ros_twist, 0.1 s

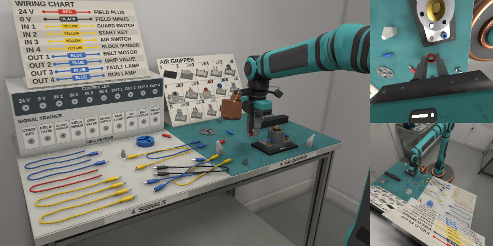R 585 70 70, 0 0 -100, -94 -35 0, 23. Base. Camera -397 497 485, 92 -17 -35, -17 -98 2

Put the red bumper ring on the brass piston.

twist: {linear: {x: 0.010, y: -0.173, z: 0.103}, angular: {x: 0.00, y: 0.00, z: 0.00}}
gripper: {position: 0.012}
cmd_vel: {linear: {x: 0.000, y: 0.000}, angular: {z: 0.00}}
